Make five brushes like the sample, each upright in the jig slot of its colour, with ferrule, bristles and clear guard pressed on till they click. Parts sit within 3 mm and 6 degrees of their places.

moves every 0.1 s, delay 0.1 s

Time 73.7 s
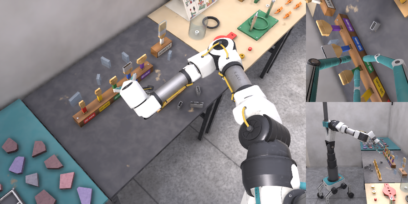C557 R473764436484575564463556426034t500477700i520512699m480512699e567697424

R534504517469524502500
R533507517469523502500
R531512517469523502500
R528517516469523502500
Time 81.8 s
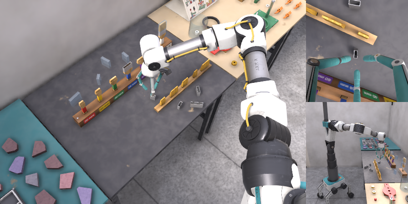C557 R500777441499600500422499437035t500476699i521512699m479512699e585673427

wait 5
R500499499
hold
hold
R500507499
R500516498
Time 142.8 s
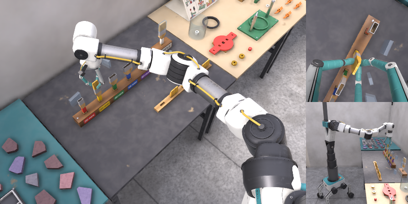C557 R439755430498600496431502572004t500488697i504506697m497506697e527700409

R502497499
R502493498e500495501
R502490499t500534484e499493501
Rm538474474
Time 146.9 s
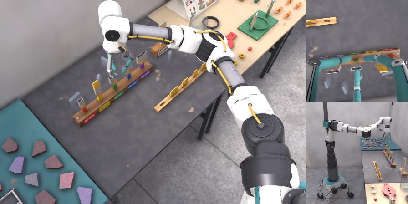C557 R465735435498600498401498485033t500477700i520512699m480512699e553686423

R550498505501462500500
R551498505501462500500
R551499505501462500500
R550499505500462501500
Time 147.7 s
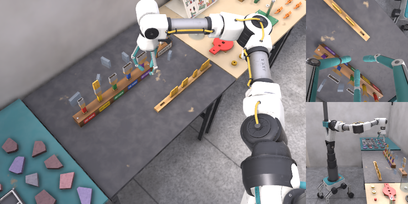C557 R496736440498600498448497415033t500477700i520512699m480512699e588672426

R542523504501461500500
R539528504500461500500
R536532503500462500500
R534535503501462500500
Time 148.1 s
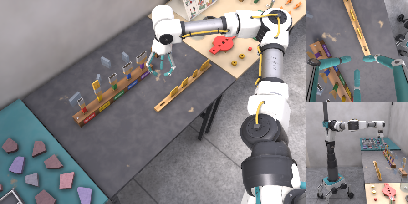C557 R509743442499600498489498401033t500477700i520512699m480512699e601663423

R532538503501462501500
R530539503501462500500
R528541503501462500500
R525541502501462500500e507500498
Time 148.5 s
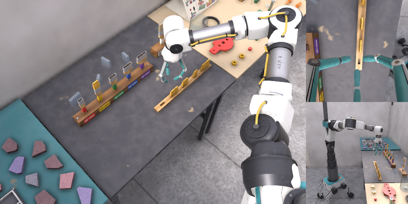C557 R521757443499600499536499407033t500477700i520512699m480512699e607659421

R521542501501466500500
R516539500501472501500
R510528499500482500500
R505515499500491500500
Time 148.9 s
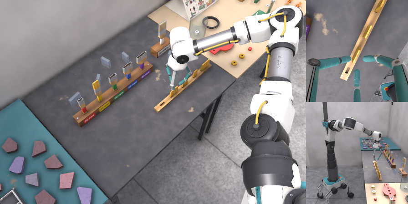C557 R527769444500600499565499424033t500477700i520512699m480512699e609659420

hold
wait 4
R500498499
R499499499
hold
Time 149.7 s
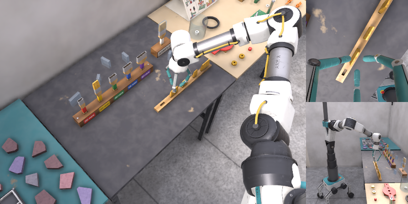C557 R528773444500600499571499430033t500477700i520512699m480512699e608659421

hold
hold
hold
R500509499
R499519499
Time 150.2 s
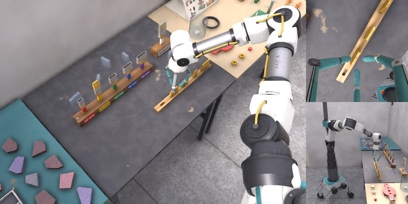C557 R527773444500600499571499430033t500477700i520512699m480512699e608659421

R499526500500500501500
R499526500
R500522500
R500518499
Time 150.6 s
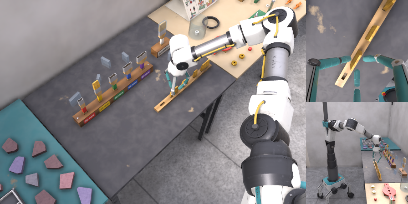C557 R527781444499600499571499430033t500477700i520512699m480512699e605661422

R500514499
R500510498t500503500i498499500m502498500
R501506498t500506500i497498500m504497500
Ri497498500
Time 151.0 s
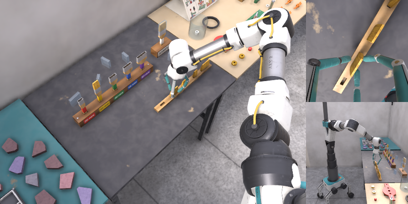C557 R526786444499600499571500430033t500477700i520512699m480511699e603663423

Rt500506500i497498500m504498500
Rt500506500i497498500m504498500
Rt500506500i497498500m504498500
Rt500506500i497498501m504497500
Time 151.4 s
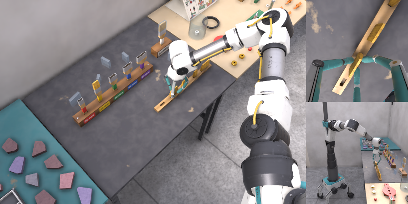C557 R527787444499600499571500430020t500485700i516509699m485508700e602663423

Rt500500499i496498500m500500499
Ri495497500m500500499
R501498499i495496499
R501496499t500502500i499499500m501499500
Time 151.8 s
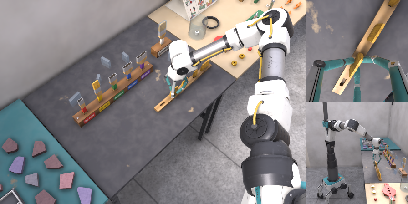C557 R527787444499600499571500430018t500486700i514509700m486509700e602663423

R501491499t500507498i495496497m506496498
R500486499i494496497m507496498
R500478498t500507498i494495497m506496498
R499471498
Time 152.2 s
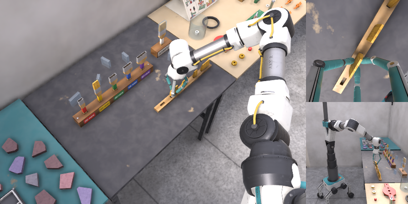C557 R527786444499600499571500430015t500487699i511508699m488508699e603662423

R492463500m503495499
R482457504e501503500
R465455510501500500500e489513505
R450455516501500501500t500506498i496494498e475523510
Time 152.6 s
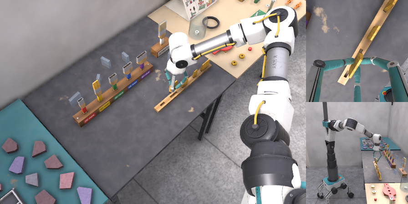C557 R524775444499600499571500430013t500487699i510508699m489507699e606660422

R438457520502500501500
R432458521
R430460520502500501500
R429462520502500502500
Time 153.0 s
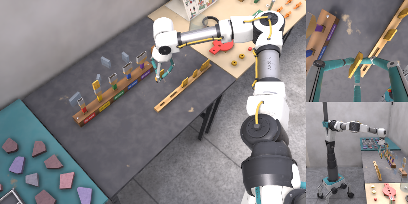C557 R506761451498600501571502430013t500487699i510507699m489507699e596668425

R430464520i497494499m502495498
R434467519502500502500
R444480516502500501500
R457493512
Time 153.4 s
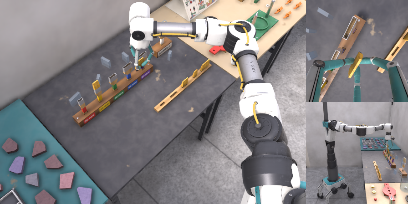C557 R483749458496600502571504430013t500487699i510507699m489507698e574680427

R475500506
R488501502
R497499500
Ri498495499m501495500
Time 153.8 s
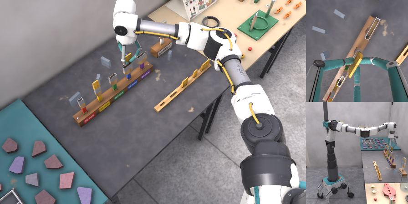C557 R471748461496600502571505430013t500487699i510506699m489507698e561686425

R501499499501500501500
hold
hold
hold
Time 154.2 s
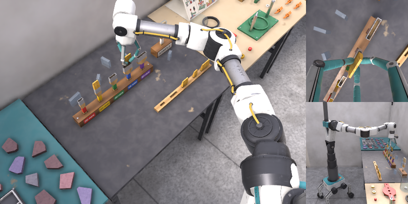C557 R471748461495600503571506430013t500486699i510507699m489507699e561686425

R500498499498499499500
R499499500496498497500
R499500500
R499502499
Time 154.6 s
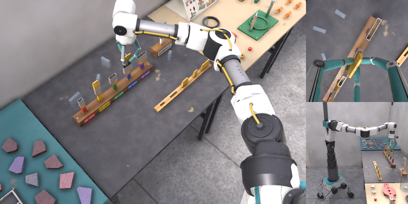C557 R471748462496600502572504431013t500486700i510507699m489507699e560686425

R501503498
R502504498
R501505498
R501505499
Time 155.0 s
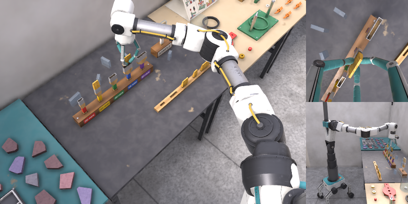C557 R471750461498600500573501431013t500486699i510507699m489507699e558687424

R501504499
hold
hold
hold
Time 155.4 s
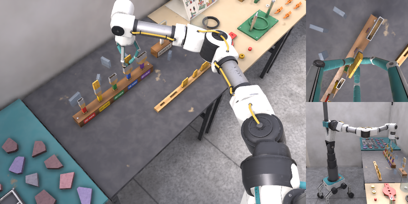C557 R471751462498600500572501431013t500486699i510507699m489507699e558687424

R501501499t500511496i494492497m506492496
R500503499499500499500t500522491i480483489m520484489
R501507500t500534484i465475479m534476479
R501512500t500539481i462472475m538473476
R501515499t500539481i468471478m532472479
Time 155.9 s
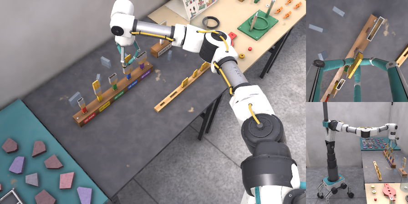C557 R470752462498600499572501431006t500488698i505506697m495506697e557688424

R501516499t500536483m531472479
R501515499t500536483i470470478m530471479e497502499
R501513499
Rt500536483i463475475m535476477
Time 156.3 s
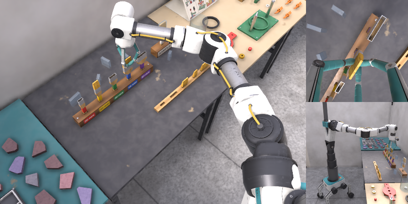C557 R470755462498600499572501431005t500489698i504506697m496506696e557688424

R502510499
R501503500
R501495499
R501491499
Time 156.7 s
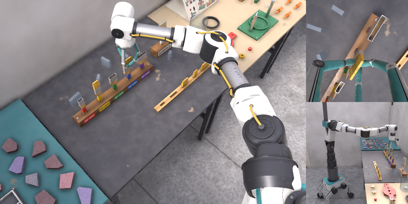C557 R470755462498600499572501431005t500490697i503508697m496508696e557688424

R501488498
R502488498
hold
hold
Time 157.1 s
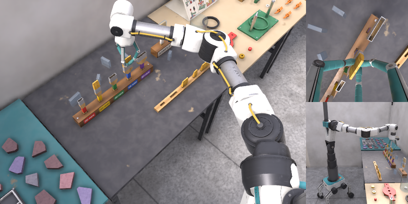C557 R470753462499600499572500431005t500490697i503508697m496508696e557687424

hold
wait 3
R502498498
hold
hold
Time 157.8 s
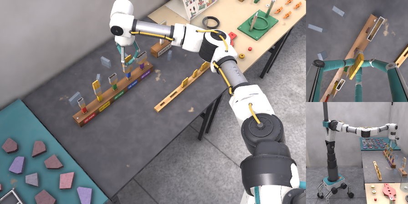C557 R470752462499600499572500431005t500490697i503508697m496508696e557687424

hold
R501503498
R501508498t500526489i472479483m527480484
R501508498t500509497i490493496m510493496
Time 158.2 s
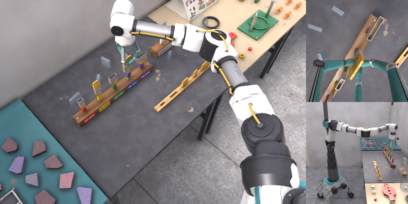C557 R471753462499600499572500431005t500490697i503508697m496508696e557687424

Rt500499500i501500500m499500500
Rt500499500i501501500m499501500
Rt500499500i501501500m499501500
Rt500499500i501501500m499501500
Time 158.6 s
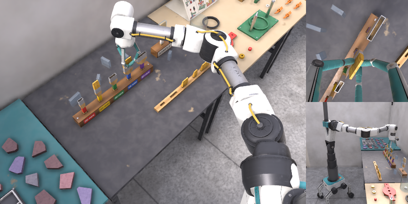C557 R471755462499600499572500431010t500487698i505510698m494509697e557688424

Rt500494500i507502500m494502500
Rt500490501i511502501m491502501
Ri511501501m490501502
Rt500497501m493500502
R502495498t500499501i505501501m495501501
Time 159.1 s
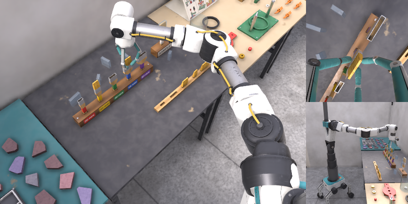C557 R471755462499600499572500431027t500478699i515511698m486511698e557688424

R502481499
R504463499
R508444499i501500500m499500500
R513434498
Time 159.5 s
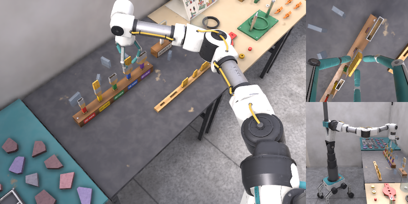C557 R471750462499600499572500431033t500477699i520512699m481512699e558687424

R521429498
R528429498
R538432497
R546441496
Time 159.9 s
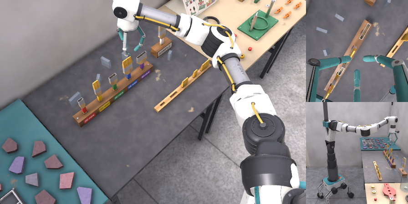C557 R476729462498600499572501431033t500477699i520512699m480512699e560682425

R556468495500501499500
R562498494
R562527494
R559544494e571480496
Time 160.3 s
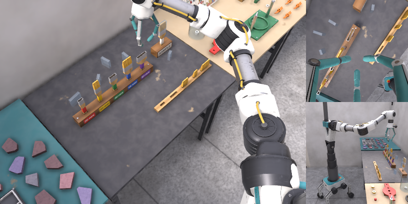C557 R493716461499600500572501431034t500477699i520512699m480512699e575676427

R555554494
R553558494
R552558494
R551556495499501500500
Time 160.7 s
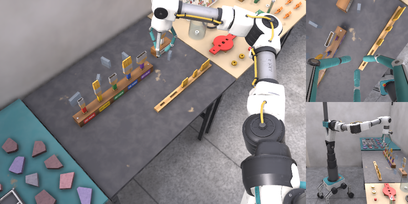C557 R511732460499600500572500431034t500477699i520512699m480512699e598669425

R551557495
R551558495e533489487
R550558495e526492489
R545556495e520495491
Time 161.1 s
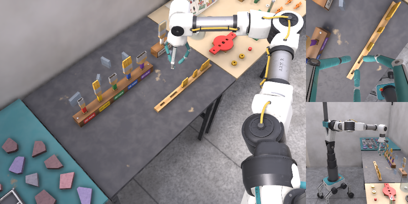C557 R527752459500600499571499430034t500477699i520512699m480512699e612664420

R535551497e511498495
R523544498
R512529499
R506515499
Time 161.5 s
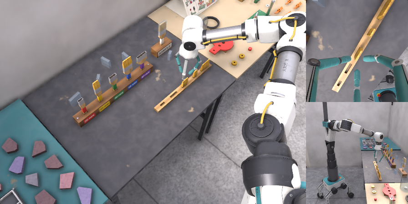C557 R540769458499600499571499430034t500477699i520512699m480512699e617662418

hold
hold
hold
hold
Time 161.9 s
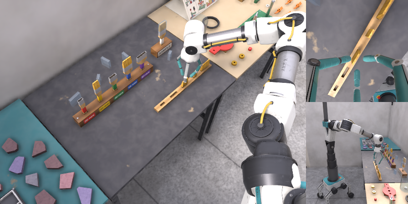C557 R541773458499600499571500430034t500477699i520512699m480512699e617662418

hold
hold
R499499499
hold
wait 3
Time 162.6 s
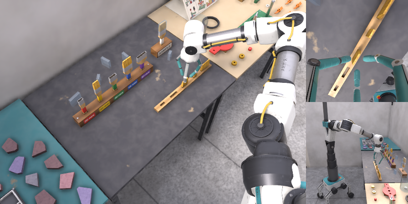C557 R541774458499600499571500430034t500477699i520512699m480512699e617662418

R500509499
R501519499
R501526499
R500525498
R501522498
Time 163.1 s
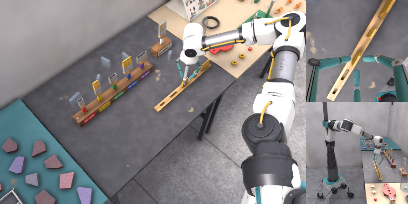C557 R541779458500600499571499430034t500477699i520512699m480512699e615663419

R501518498
R502514499
R501510498t500503500i498499500m501499500
R500506498t500505500i496498500m503498500
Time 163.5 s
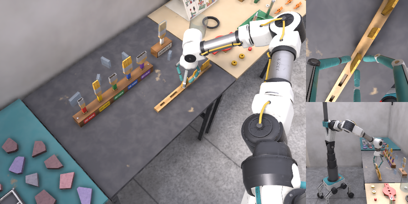C557 R541785458500600499571499430034t500477699i520512699m480512699e612664420

Rt500505500
Rt500505500i496498500m503498500
Rt500505500i496497500m503498500
Rt500505500m503498500
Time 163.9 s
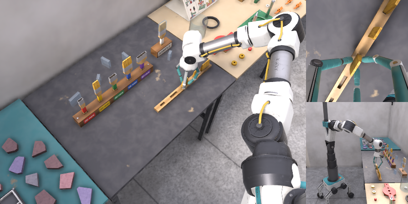C557 R541787458500600499571499430025t500482699i517510699m483510699e611665420

Rt500505500i496498500m503498500
Rt500501500i496497500m503498500
Ri501500500m504498500
R501498499t500499500i501500500m504497500
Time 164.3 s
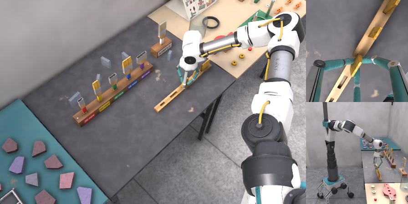C557 R541787458499600499571500430017t500487700i513508700m486509699e611665420

R501496499m504497500
R501491499m504497500
R501486498t500506498i495497498m504497498
R501479498t500509497i492495497m505496497
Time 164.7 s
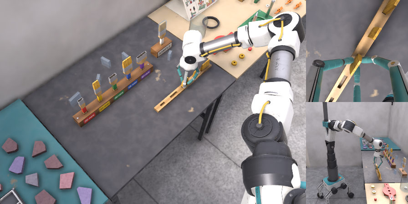C557 R541787458499600499571500430016t500485700i514508700m489507700e612665420

R499472498e507498497
R493465495i496496499m505495498e507499497
R485460490e505501498
R470461480i497495499
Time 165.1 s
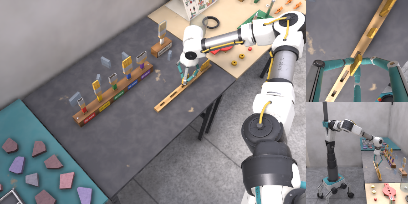C557 R541779458499600499571500430012t500487699i510507699m490507699e615663419

R455464473501500500500
R444470466
R439473464501500501500
R436475465m503494498
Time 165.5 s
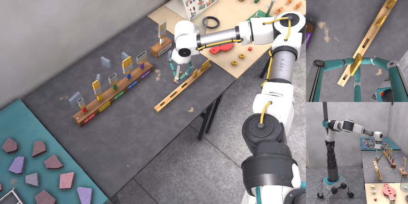C557 R528767450499600500571501430012t500487699i511507699m491507699e612664420

R434475467
R431475473501500501500
R429475481
R429475491
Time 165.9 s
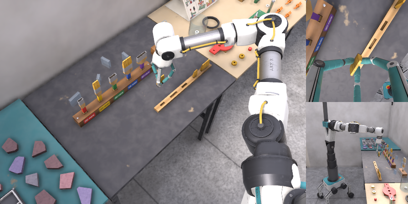C557 R507759440498600500571502430012t500487699i510507699m490506699e598670425

R429475500501500501500
R428476508
R429477513501500501500e429522496
R431479515i498495498m503494498e427517491
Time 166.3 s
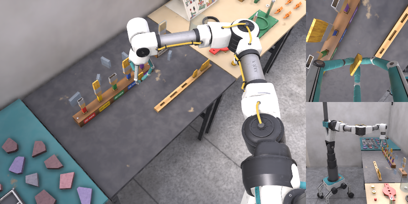C557 R483752439498600501571502430012t500487699i510507699m490506699e577679427

R435482515502500501500e430512487
R447492512e441510486
R460501508e456509487
R477505504e473505492
